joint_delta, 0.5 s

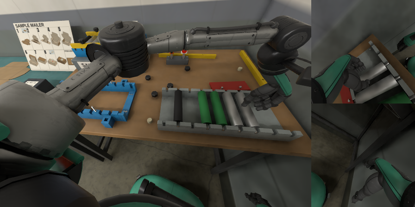R joints -50 12 11 127 19 -31 -3, 225 -289 603, 0 0 -100, 100 0 0, 96, tips 15 -12 123, 21 106 124, 4 106 125, -13 107 122, -28 104 102. L joints 102 2 -89 73 92 -68 -3, 489 -154 919, -7 23 -97, -27 93 24, 34, tips 15 -22 125, 21 -71 125, 4 -71 125, -12 -71 121, -28 -74 110. Torso joints 201. Base. Head 24 42. Camera 152 34 1242, 55 30 -78, 40 -91 -7

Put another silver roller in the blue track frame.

Rt500500500i500500500m500500500r500500500 L490509495512492509502499t500500500i500500500m500500500r500500500l500500500 E499500
